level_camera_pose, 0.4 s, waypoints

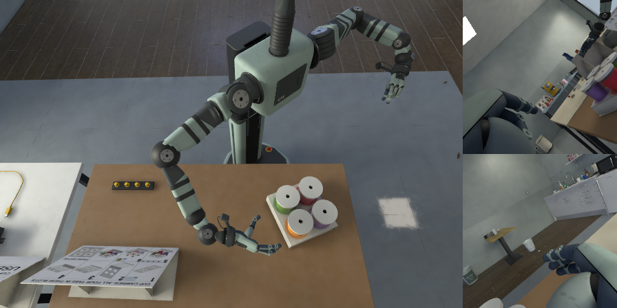R 81 854 176, 83 20 52, 54 0 -84, 81, tips 12 -16 99, 17 95 101, 3 95 102, -10 96 99. L 615 849 713, -26 78 -57, 32 63 71, 61, tips 13 11 103, 13 -89 104, 6 -36 62, -8 -34 56. Base. Camera 1106, -4 87 48, 100 5 0
R520713294583520552554500416081t500500500i500500500m500500500r500500500 L654712428474578443532563571061t500500500i500500500m500500500r500500500 B500500500

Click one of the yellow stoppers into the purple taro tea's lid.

Rt500499500 L654712428474578443532562571060t501499500 B501501374
